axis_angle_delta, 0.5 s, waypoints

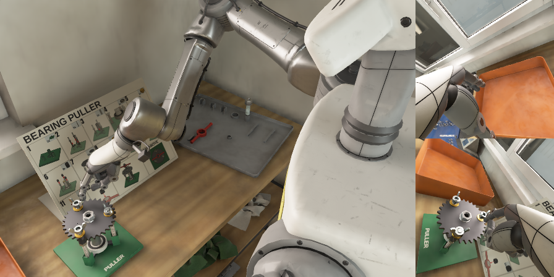R 584 -69 162, -1 0 -100, 82 57 -1, 0, tips 27 86 102, 31 118 131, 5 43 70, -11 41 63. L 597 376 341, 0 0 -100, -99 -11 0, 104, tips 9 10 133, 25 -112 135, 6 -113 135, -11 -113 131. Base. Camera 87 408 854, 33 -70 -63, -91 -42 0

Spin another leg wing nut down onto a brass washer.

right position: -0.5 3.3 -0.4; rotation: 0.39 -0.92 -0.04 0.4; thumb: 0.0 0.0 0.1; index: 0.0 0.0 0.0; middle: 0.0 0.0 -0.1; ring: 0.0 0.0 0.0
left position: -0.1 -0.1 0.0; rotation: 0.98 -0.21 0.02 0.1
base: 0.0 0.0 0.0
